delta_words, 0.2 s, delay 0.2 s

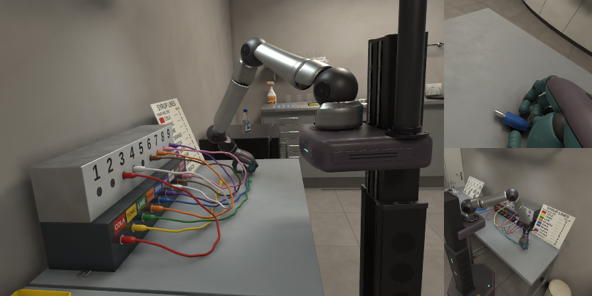R 71 416 1361, -1 96 27, 100 0 4, 15, tips 17 26 107, 17 68 108, 6 44 74, -10 40 66, -21 39 60. Base. Camera 416, -1 21 98, 100 7 0

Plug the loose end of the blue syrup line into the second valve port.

R left 1 down 2 away 1 tipaway 0 close 7t501505500i501495500m500500501r500500500l500500500 B500500500
